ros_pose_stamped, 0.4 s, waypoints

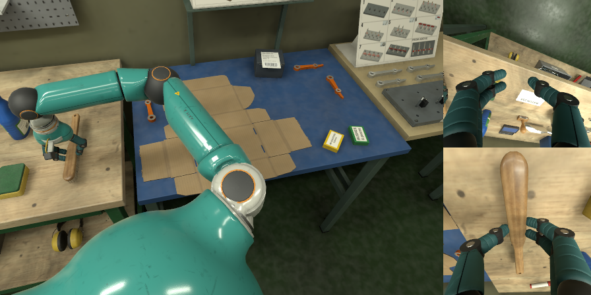R 527 48 943, 16 -6 -98, 33 95 0, 24, tips 0 -21 145, 12 21 146, -12 21 146. L 413 320 1024, 18 0 -98, 1 100 0, 36, tips 0 27 145, 12 -26 147, -12 -26 146. Base. Camera -131 -38 1608, 51 -36 -78, -54 -84 3
right_pose: {position: {x: 0.5271, y: 0.0482, z: 0.9428}, orientation: {x: 0.165, y: 0.982, z: -0.014, w: 0.085}}
right_gripper: {position: 0.0242}
right_thumb: {thumb_x: 0.0000, thumb_y: -0.0206, thumb_z: 0.1450}
right_index: {index_x: 0.0115, index_y: 0.0207, index_z: 0.1460}
right_middle: {middle_x: -0.0115, middle_y: 0.0208, middle_z: 0.1460}
left_pose: {position: {x: 0.4131, y: 0.3205, z: 1.0240}, orientation: {x: 0.007, y: 0.996, z: 0.001, w: 0.089}}
left_gripper: {position: 0.0357}
left_thumb: {thumb_x: 0.0000, thumb_y: 0.0269, thumb_z: 0.1451}
left_index: {index_x: 0.0115, index_y: -0.0259, index_z: 0.1465}
left_middle: {middle_x: -0.0115, middle_y: -0.0260, middle_z: 0.1462}
base: {forward: 0.0000, left: 0.0000, turn_left: 0.000}

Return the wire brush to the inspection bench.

right_pose: {position: {x: 0.5283, y: 0.0472, z: 0.9414}, orientation: {x: 0.165, y: 0.982, z: -0.012, w: 0.088}}
right_gripper: {position: 0.0092}
right_thumb: {thumb_x: 0.0000, thumb_y: -0.0013, thumb_z: 0.1377}
right_index: {index_x: 0.0115, index_y: 0.0051, index_z: 0.1410}
right_middle: {middle_x: -0.0115, middle_y: 0.0052, middle_z: 0.1411}
left_pose: {position: {x: 0.4130, y: 0.3205, z: 1.0239}, orientation: {x: 0.007, y: 0.996, z: -0.002, w: 0.090}}
left_gripper: {position: 0.0365}
left_thumb: {thumb_x: 0.0000, thumb_y: 0.0269, thumb_z: 0.1450}
left_index: {index_x: 0.0115, index_y: -0.0254, index_z: 0.1464}
left_middle: {middle_x: -0.0115, middle_y: -0.0261, middle_z: 0.1461}
base: {forward: 0.0000, left: -0.0001, turn_left: 0.000}
